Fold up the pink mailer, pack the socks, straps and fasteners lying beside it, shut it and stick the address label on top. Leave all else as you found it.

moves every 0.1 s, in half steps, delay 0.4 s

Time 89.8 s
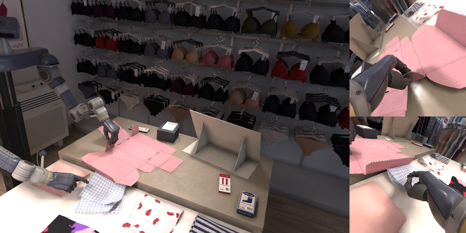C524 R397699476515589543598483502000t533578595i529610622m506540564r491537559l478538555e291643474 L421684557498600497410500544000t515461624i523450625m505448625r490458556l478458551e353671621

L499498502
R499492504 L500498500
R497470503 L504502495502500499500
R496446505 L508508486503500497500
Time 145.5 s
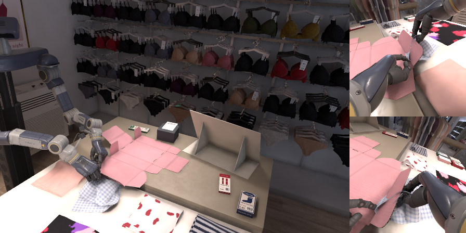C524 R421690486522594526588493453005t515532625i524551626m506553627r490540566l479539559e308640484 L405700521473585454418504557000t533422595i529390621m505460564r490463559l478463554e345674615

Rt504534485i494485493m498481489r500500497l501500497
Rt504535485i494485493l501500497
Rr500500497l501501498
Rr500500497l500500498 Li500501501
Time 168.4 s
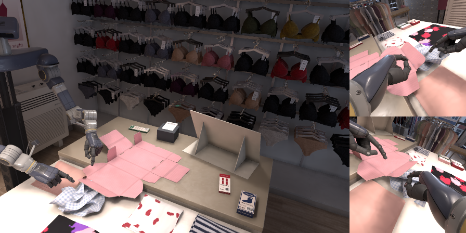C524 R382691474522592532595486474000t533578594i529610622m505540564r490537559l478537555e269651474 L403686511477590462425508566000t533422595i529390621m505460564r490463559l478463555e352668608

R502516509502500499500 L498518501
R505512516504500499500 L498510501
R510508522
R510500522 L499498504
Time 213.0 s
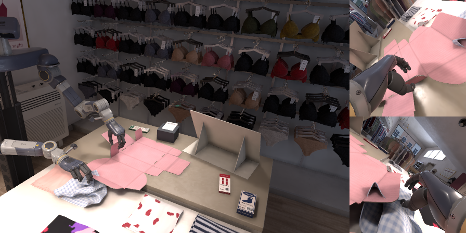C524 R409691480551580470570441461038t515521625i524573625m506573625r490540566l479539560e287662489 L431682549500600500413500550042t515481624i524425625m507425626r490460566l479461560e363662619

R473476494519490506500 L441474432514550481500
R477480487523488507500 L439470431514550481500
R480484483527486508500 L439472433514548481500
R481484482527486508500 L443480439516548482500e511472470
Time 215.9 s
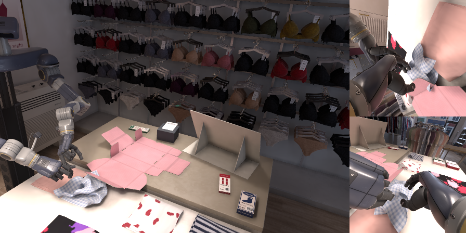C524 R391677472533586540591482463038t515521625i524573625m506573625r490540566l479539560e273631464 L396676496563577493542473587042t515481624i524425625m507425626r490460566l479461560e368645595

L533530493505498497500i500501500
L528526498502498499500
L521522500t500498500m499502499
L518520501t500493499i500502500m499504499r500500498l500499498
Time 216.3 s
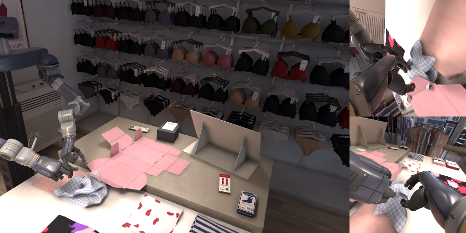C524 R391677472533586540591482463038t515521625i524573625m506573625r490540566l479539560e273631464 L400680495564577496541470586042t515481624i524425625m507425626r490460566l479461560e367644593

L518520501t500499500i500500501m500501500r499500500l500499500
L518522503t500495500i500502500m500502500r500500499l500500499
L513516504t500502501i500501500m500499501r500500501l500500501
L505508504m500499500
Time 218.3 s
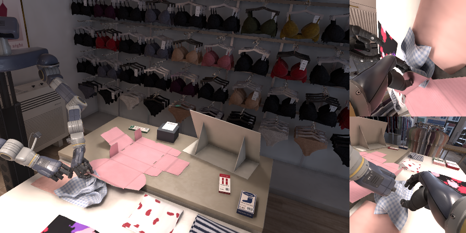C524 R391677472533586540591482463038t515521625i524573625m506573625r490540566l479539560e273631464 L411691493564576499539468586011t515466625i524441626m506440625r490460566l479461560e365642588

Lt502475490i497508495m499509494r500500497l500500497
Lt504469486i497511494m499514492
Lt504472487m499515492r500500497l501500497
Lt505474488m499516492r500500497
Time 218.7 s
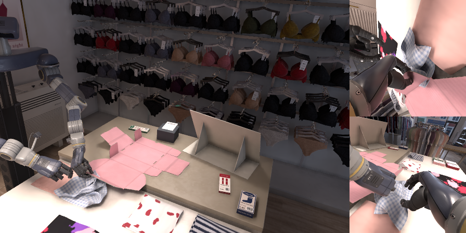C524 R391677472533586540591482463038t515521625i524573625m506573625r490540566l479539560e273631464 L411691493564576499540468586005t515465625i524447626m506444626r490460566l479461560e365642588

L499498504r500500497l501499498
L502492509490500505500i497511495r500500497l500500498
L505486516478500512500
L510484522473500515500m495515492r500499497l500500498
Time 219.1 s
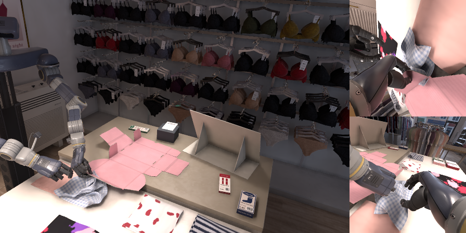C524 R391677472533586540591482463038t515521625i524573625m506573625r490540566l479539560e273631464 L411691493565576499539468586000t514459624i523449624m508443625r490460563l479460557e365642588

L511484524472500517500
L512486522472500517500
L511490520472500517500t507474488m501515492r499499498l500499498
L508492521470500516500
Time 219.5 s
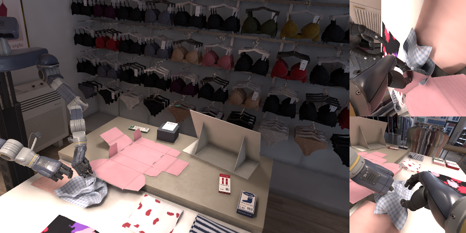C524 R391677471533586540591482463038t515521625i524573625m506573625r490540566l479539560e273631464 L411690494561579493541476588000t515459624i524449624m510444625r490460560l479460554e366645592

L509494524470500516500e493528536
L511494524473498515500r500498499l500499500
L510496522477498514500m495515492l500499500
L506498514485500508500
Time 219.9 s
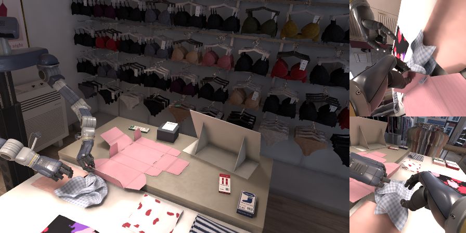C524 R391677472533586540591482463038t515521625i524573625m506573625r490540566l479539560e273631464 L413688498551582476542500591000t513459624i523449624m505444625r490459557l479460552e366652602

Lt508475488m498516491
hold
Lt512474488m504515492
hold
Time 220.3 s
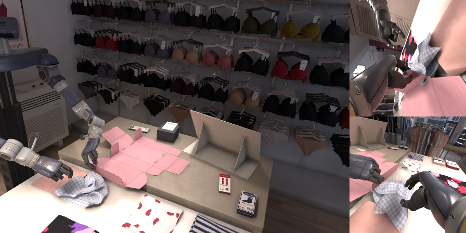C524 R391677472533586540591482463038t515521625i524573625m506573625r490540566l479539560e273632464 L415687502543581460540523589000t513459624i524449624m507444625r490457556l478458551e364658609

hold
hold
R517516513495500503500t500506500i500496500m500495500
R539534524490498505500t500510500i500492500m500491500e552494507 Lm500516491
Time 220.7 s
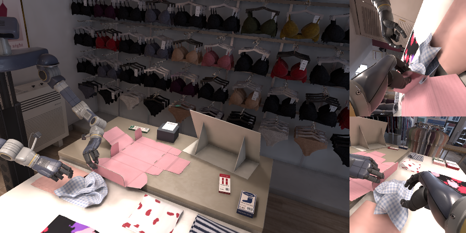C524 R391677472533586540591482463038t515521625i524573625m506573625r490540566l479539560e273632464 L416687502542580458540525588000t512459624i523449624m504444625r490457555l478458551e364659609

R555548533486496506500t500512500i500489500m500488500e575496514
R560558535484496505500t500505500i500496500m500495500e578504524
R553556533486496504500t500504500i500495500m500494500e573512528 Li497512494m495516490
R540550527491498502500t500504500i500495500m500495500e556518530
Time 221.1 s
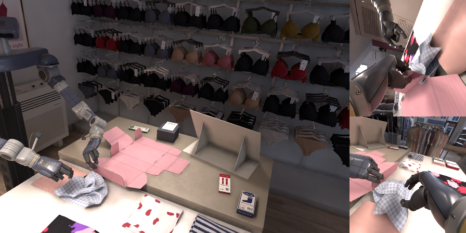C524 R392678472532586539591483463035t515522625i524572625m506572625r490540566l479539560e275631464 L415686502542580458540525588000t513459624i524449624m505444625r490457555l478458551e364659609

R525544520t500505500m500494500
R514540517t500505500i500495500m500494500
R509536513t500506500i500495500m500494500 Lt510475488m497517490
R505534510t500505500i500495500m500494500
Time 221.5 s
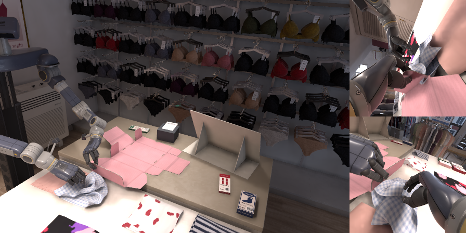C524 R404690479527591531593483468016t515532625i524563625m506562626r490540566l479539560e290632469 L416687502542580458540525588000t514459624i524449624m509444625r490457555l478458551e364659609

R502528509t500506500i500494500m500494500 L499498502498500501500
R498524506t500506500i500494500m500494500 Lt512475488m496519489
R498522506t500506499i499493499m500496499
R496526505t500505498i499497499
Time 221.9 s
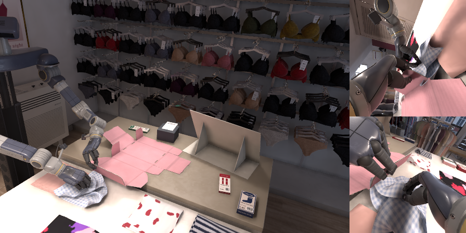C524 R409700482527592529593483468003t515538625i524557626m506554626r490540566l479539560e295637474 L415687502542580458540525588000t513458623i525450624m508443625r490457555l478458551e363659609

R494526506t501516494i498493497m499493496r500500498l500500498 L499500502
R494524506t502526489i496489495m498489494r500500497 Lt515475488m501519489
Rt503532484i495485493m497486492r500500497l501500497
Rm497486493r500500497
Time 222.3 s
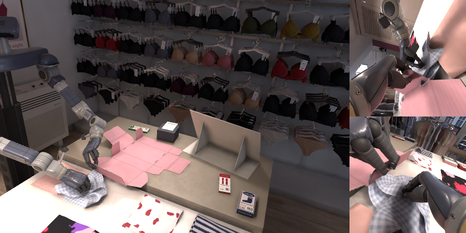C524 R410704482528591529593481468000t516541626i524551626m507548626r490540566l479539560e296641476 L415686502542580457540526588000t513458623i525450624m505442626r490457555l478458551e363659609

Rr500500497l501501497
Rt502528486i493488495r500500497
Rm498488494r500500497l500500498 L501496502497500503500
Rr500501497l500500498 L502490507490500505500t516475488i495512494m500520488
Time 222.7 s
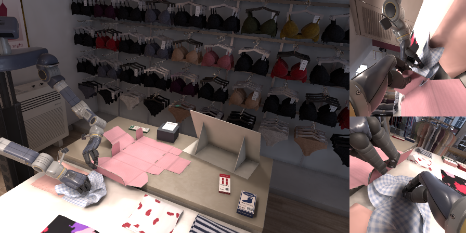C524 R410704482529591529593481468000t516544625i524550625m507547623r490540563l479539558e297641477 L415686502542580457540526588000t512458623i525450624m505442626r490457555l478458551e363659609

Ri495485493l500500498 L503484511485500508500
Rr500501498l500501498 L504482514483500509500
Rl500501498 L507480512482500511500
Ri494489494r499501499 L504482514482500511500
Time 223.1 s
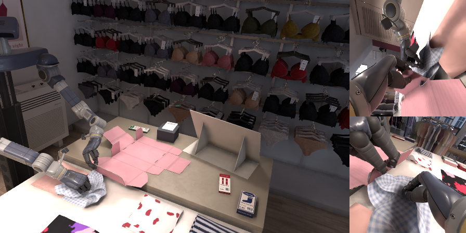C524 R410704482529591529593481468000t516547624i524550626m506545623r490540560l479540555e297641477 L415686502541580457540526588000t512458623i525450624m505442626r490457555l478458551e364659609

Rt501519489l500501499 L504482516483498509500
Rt501518490r500501499 L505480516483498509500
Ri493489495r500501499 L504482514483500509500i494513493m499521487
L506480514483500509500
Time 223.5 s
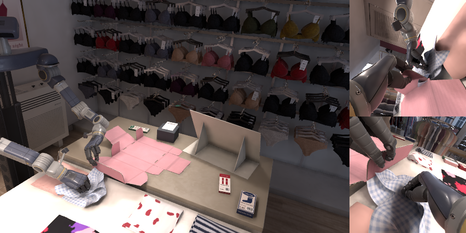C524 R409705483528591529593482469000t517554621i526548625m505540621r490541557l479541552e297642477 L416682504536577448539539584000t513459623i526450624m506442626r490457555l478458551e362661611

Ri495488495 L507472512481500509500t513474487i492515492m499517489
Ri498486494 L509474513481498509500
L507478512485498508500
Ri496487494
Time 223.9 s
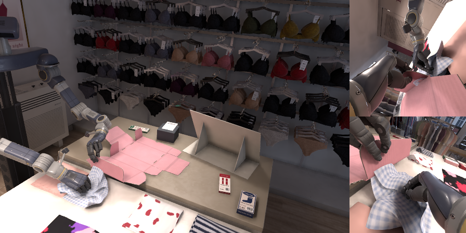C524 R410704483529591530593481468000t516557620i525548624m505539621r490542556l478542551e297642477 L416680507531573439535551579000t516460624i527449624m506445625r490457555l478458551e360664613

Ri494489495
hold
hold
Lt510474487m498520487
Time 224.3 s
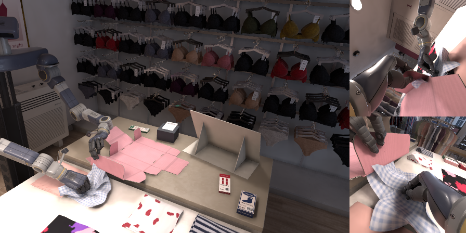C524 R410705483528591530593481468000t516557620i526547624m505538620r490543556l478542551e296642477 L417676508527567431532562572000t518460624i526449624m507443625r490457555l478458551e358665613

hold
hold
hold
hold
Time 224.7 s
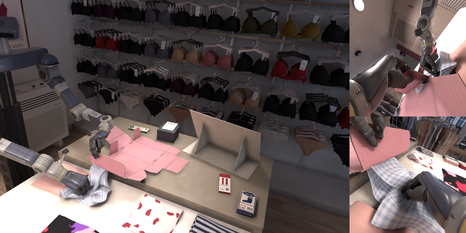C524 R409706483528592529593482468000t516558620i526547625m505538619r490543556l478542551e297642477 L418675509527566430531562572000t518460624i526449624m507443625r490457555l478458551e358665613

hold
Lt509474488
hold
R495506503
R493496502 L497506497506498495500
R491484502e497482489 L494516492515498492500
R490470499 L492520491517498491500
R486460498497502497500t502515492 L494520492517498491500
R481464501491506495500t501506497i495494497m500503501r500499502l500499501e482468476 L495516496515500492500
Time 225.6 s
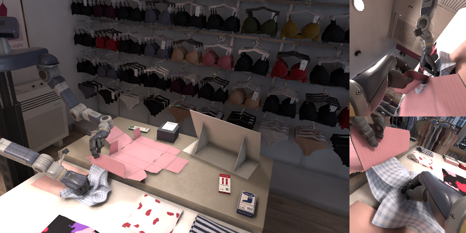C524 R409706483528592529593482469000t516558620i526547625m505538619r490543556l478542551e297642477 L417675508527567431532562572000t518460624i526450624m506443625r490457555l478458551e358665613

R479472508487506494500t500489502i497505500m501514504r500498506l501499503e479480481 L494510498510500495500
R477476514486506492500t499479504i499511501m501519505l501497506 L496508499507498496500t508474487
R477476514486506490500t500478505i500509501l501498507 L496508499508498494500
R474476515483508487500t500477506i500510501m501517506r500500502 L495508496511500493500e511490499
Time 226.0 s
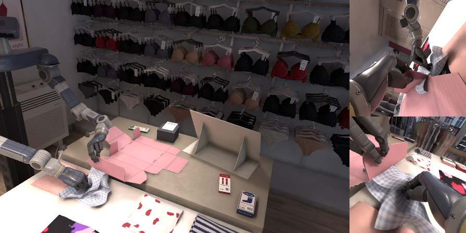C524 R407700482529592527593481468000t516558620i526547625m505538620r490543556l478542551e294637473 L417680506533574441535549580000t518460624i526450624m506444625r490457555l478458551e359664613

R470474516477512485500t501476507i501514502m501520507r500500502e444602541 L493510496512500493500
R468470515474514484500t500474507i501513502m501521508r500500502e445614563 L493510496512498493500t507473488m499517490
R462468516468516480500t500473508i502514503m501518508r500500502 L492510493516500490500
R455466518463520476500i502516504m501523509r500500502 L490512491520500489500
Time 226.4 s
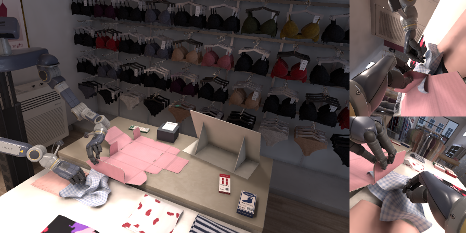C524 R403695484536592516589471466000t515556617i523550623m505542617r490541562l479539558e287638470 L416682506536576446537541583000t518460624i526450624m506445624r490457555l478458551e360663613

R455464518465520477500t500472509i501515504m501525510 L489512488525500487500
R462468516470516481500t500462508i500518503m501528509 L488508486528500483500
R474480509479510487500t500461509i501520504m501533510r500500501 L486506483530500484500
Ri501517502m501530509 L487508481530498484500
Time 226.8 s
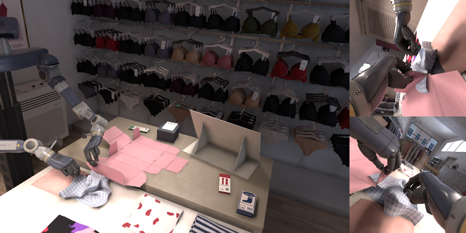C524 R395688486550586492580451464000t515556616i523552622m505543616r490541564l479539559e274661482 L415685504541580456539528588000t518461624i526450624m506445624r490457555l478458551e363661612

Rt499487501i500510501m500511502 L489508482528498483500
Rm500503500 L490508484526500485500t506474488m499515491
Ri499504500 L493504489518500489500t503487495i496507497m499507496
Lt501500500i500499500m501500500
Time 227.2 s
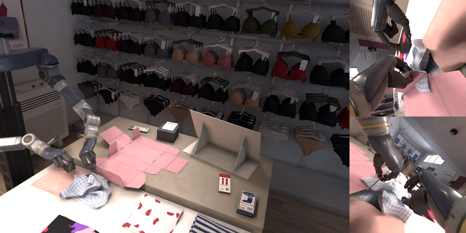C524 R389682487558576472569435466033t515523624i524570625m506572625r490540566l479539559e265675500 L413687502550582474541504591000t518461624i526450624m506446624r490457555l478458551e366655607

R499498504 Lt501501500i501498500m501498500
Lt501503500i501497500m501497500
Lt501504500i501497500m500497500
L499498502500500500500t500509500i501490501m500492500r500502502l500501502
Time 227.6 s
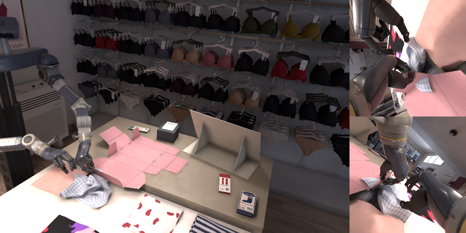C524 R389682487558576472569435467047t515516625i524577626m506578625r490540566l479539559e265675501 L412688499558581487540485590000t517461624i525450624m505446624r490457555l478458551e367649599

Lt498516500i501484501m500483501r500501504
Lt498513500i499484501m500487501r500502507l501502505
Lt498507500l501501503
Li497495500m500499500r500500503l501502503
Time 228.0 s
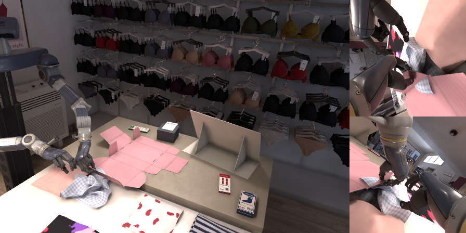C524 R389682487558576472569436467047t515516625i523578625m506578625r490540566l479539559e265675501 L412689499558580488540485590007t518465625i527446624m506441624r490457556l478458551e367649599

Lr500500502l501501503
Lr500501503
Lr500501503l500500502
hold
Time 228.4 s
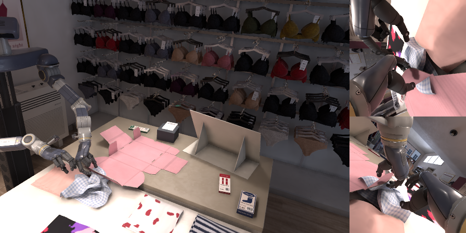C524 R389682487558576472569436467047t515516625i523578625m506578625r490540566l479539559e265675501 L412688499558580488540485590037t516479625i526428625m506427625r490459562l478460556e367649599

L493486504l500500501
L481468507
L472454510499498502500
L469446512499496504500t499501500
L471448518493488515500e510496516
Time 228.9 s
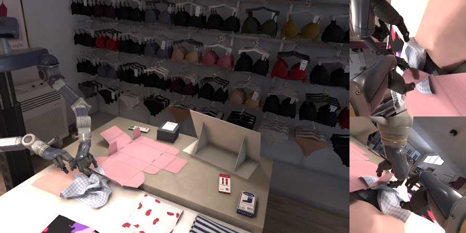C524 R389682487558576472569436467047t515516625i523578625m506578625r490540566l479539559e265675501 L412688499558580488540485590037t516479625i524427625m506427625r490460566l479461559e367649599

L472454529487478529500
L478464537484468539500i500499500m500499500
L482472538483466543500
L485476537483466543500m500499500
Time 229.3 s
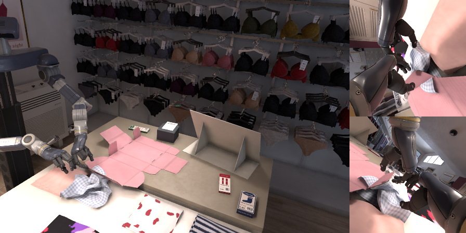C524 R389682487558576472569436467047t515516625i523577625m506578625r490540566l479539559e265675501 L406678501556582488538487592037t515479625i524427625m506428625r490460566l479461559e368649601

L485476537483466543500
L485476537483466543500t500501500i500499500m500499500
L485476537483464543500
L484478539483464541500
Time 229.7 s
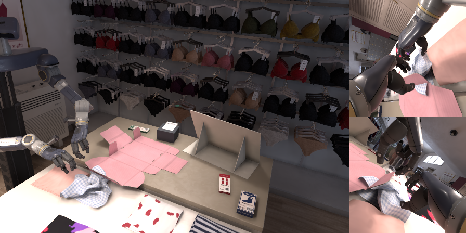C524 R389682488558576472569436467047t515516625i523578625m506578625r490540566l479539559e265675501 L401671508533593487517507598039t515480625i524426625m506426625r490460566l479461559e368653607

L483480541483466541500
L484482539484470539500
L486484531486476531500
L492488520492484520500
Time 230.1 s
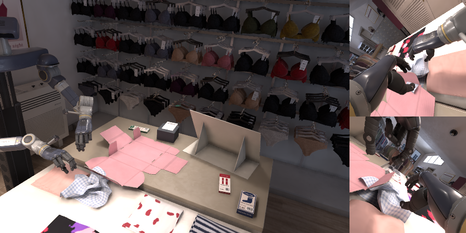C524 R389682487558576472569436467047t515516625i523578625m506578625r490540566l479539559e265675501 L397666516506598479485522596040t515481625i524426625m506425625r490460566l479461559e364659612

L495494509497492510500
hold
hold
R500500500501500502500m500501500 L501500502
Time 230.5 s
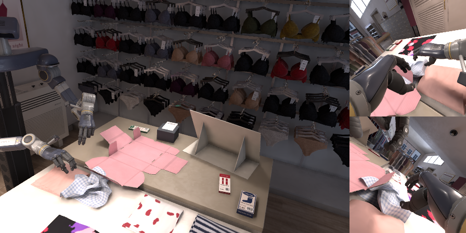C524 R389682488558576472569436467047t515516625i523578625m506578625r490540566l479539559e265675501 L393663522487594467459525588041t515481625i524425625m506425625r490460566l479461559e359666617

R516500496512500510500t500499500i500501500 L516502517507490498500
R534498491522498517500t500497500i500503500m500503500 L533504537513478498500
R550498488533496523500e572426413 L549506552520468498500
R559500484539494529500t500497500i500504500m500503500e584410415 L561508562524460497500t500499500i500501500m500501500
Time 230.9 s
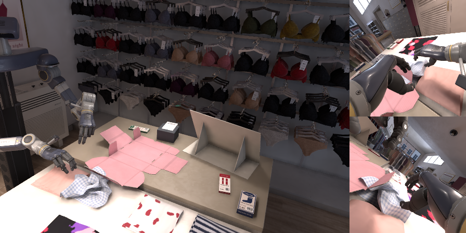C524 R389682487558576472569436467047t515516625i523578625m506578625r490540566l479539559e265675501 L393662523485593466457525587041t515481625i524425625m506425625r490460566l479461559e358666617

R563500484541494531500t500497500m500503500e593408436 L567508568528456498500
R562504488539496529500e589416462 L570510572528454498500i500499501
R550514494530498519500i500501500 L568512571526456495500i500501500m500501500
R534526500518498510500 L562518565524460497500
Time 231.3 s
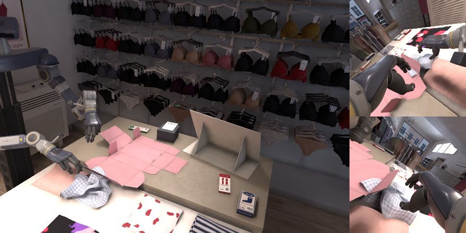C524 R397683486546588488578454458053t515513625i523580625m506581625r490540566l479539559e275666488 L401664532492597475442516580041t515481625i524425625m506425625r490460566l479461559e359666619

R516536503 L551530547518474497500
R507536504502500501500 L537542528509488498500t500499500e503500511
R505534506 L524552516504496499500
R506530508 L515552511t500498500
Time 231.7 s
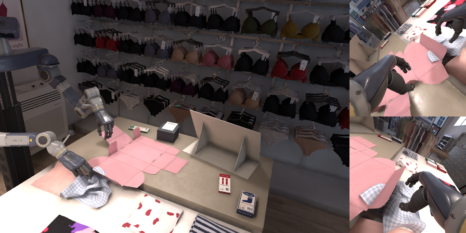C524 R409686484529595513585481452057t515511625i523583625m506583625r490540566l479539559e293649479 L417667548499600493418503558039t515480625i524426625m506427625r490460566l479461559e363662620

R504526507 L506548508t500499500i500501500m500501500
R503524509 L503542505t500499500i500499500
R502522509 L499538502i500501500m500501500
R500520506 L498532499
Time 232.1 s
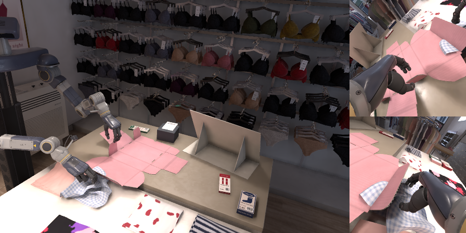C524 R412694485528595515586483452058t515511625i523583625m506583625r490540566l479539559e296650482 L425677554500600500413500550038t515479625i524427625m506427625r490460566l479461559e363663622

R499512504 L498520501
Rt500504500i501496500m500496500 Lt500495500i500503500m500504500
Rt500505500i501495500m500495500 Lt500494500i500504500m500505500
Ri500495500m500495500 Lt500494500i500504500m500505500
